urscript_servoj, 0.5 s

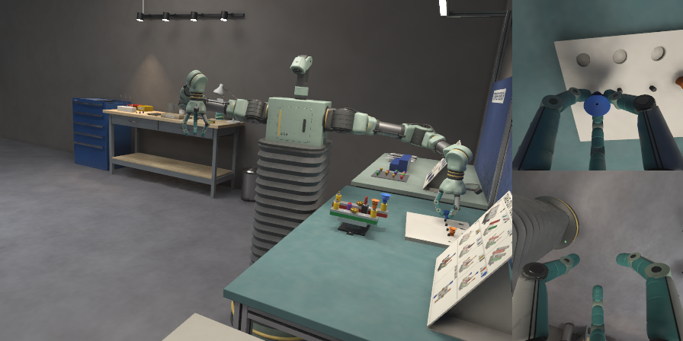R joints 117 88 -89 129 -128 145 -103, 283 -420 270, 0 0 -100, 1 -100 0, 63, tips 0 -39 147, 34 20 147, -34 20 147. L joints 104 114 -111 89 -126 98 -29, 166 701 54, 0 1 -100, 92 40 0, 23, tips 0 19 146, 17 -10 146, -17 -10 146. Torso joints 401. Base. Camera 1818 453 513, -92 -33 -23, -36 93 7
servoj([2.0473, 1.5283, -1.5479, 2.2434, -2.2319, 2.5255, -1.8044]) # right
rq_move(143) # right
set_thumb([0.000, -0.039, 0.147]) # right
set_index([0.034, 0.020, 0.147]) # right
set_middle([-0.034, 0.020, 0.147]) # right
servoj([1.8137, 1.9832, -1.9421, 1.5510, -2.1949, 1.7061, -0.5126]) # left
rq_move(214) # left
set_thumb([0.000, 0.019, 0.146]) # left
set_index([0.017, -0.010, 0.146]) # left
set_middle([-0.017, -0.010, 0.146]) # left
set_torso([0.401])
set_base([0.000, 0.000, 0.0000])

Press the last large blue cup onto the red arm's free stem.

servoj([2.0432, 1.5299, -1.5501, 2.2455, -2.2285, 2.5156, -1.7981]) # right
set_thumb([0.000, -0.040, 0.147]) # right
set_middle([-0.034, 0.019, 0.147]) # right
servoj([1.7065, 1.9747, -1.6321, 1.8542, -2.2886, 2.0274, -0.3842]) # left
rq_move(242) # left
set_thumb([0.000, 0.004, 0.139]) # left
set_index([-0.001, 0.001, 0.136]) # left
set_middle([0.001, 0.000, 0.136]) # left
set_torso([0.403])
set_base([0.000, 0.000, -0.0001])
